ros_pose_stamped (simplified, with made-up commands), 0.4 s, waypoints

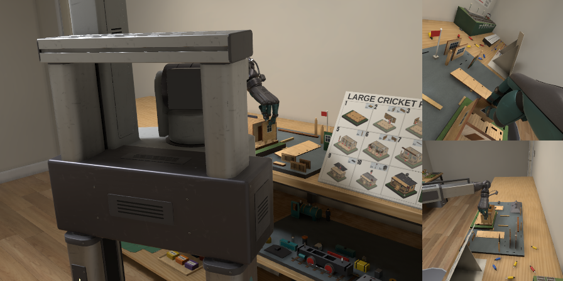R 682 19 125, -1 -3 -100, -41 -91 3, 0, tips 15 39 122, 23 54 121, 6 55 123, -8 29 65, -17 31 58. Base. Camera -973 -523 550, 87 41 -27, 42 -91 -5
pose: {position: {x: 0.6815, y: 0.0188, z: 0.1251}, orientation: {x: 0.978, y: -0.209, z: 0.000, w: 0.017}}
gripper: {position: 0.0003}
thumb: {thumb_x: 0.0149, thumb_y: 0.0392, thumb_z: 0.1215}
index: {index_x: 0.0234, index_y: 0.0542, index_z: 0.1210}
middle: {middle_x: 0.0062, middle_y: 0.0549, middle_z: 0.1228}
ring: {ring_x: -0.0076, ring_y: 0.0294, ring_z: 0.0650}
little: {little_x: -0.0173, little_y: 0.0309, little_z: 0.0580}
base: {forward: 0.0000, left: 0.0000, turn_left: 0.000}

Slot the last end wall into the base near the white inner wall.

pose: {position: {x: 0.6821, y: 0.0184, z: 0.1218}, orientation: {x: 0.977, y: -0.213, z: 0.000, w: 0.016}}
gripper: {position: 0.0000}
thumb: {thumb_x: 0.0148, thumb_y: 0.0462, thumb_z: 0.1195}
index: {index_x: 0.0229, index_y: 0.0505, index_z: 0.1195}
middle: {middle_x: 0.0060, middle_y: 0.0513, middle_z: 0.1214}
ring: {ring_x: -0.0078, ring_y: 0.0297, ring_z: 0.0637}
little: {little_x: -0.0158, little_y: 0.0314, little_z: 0.0586}
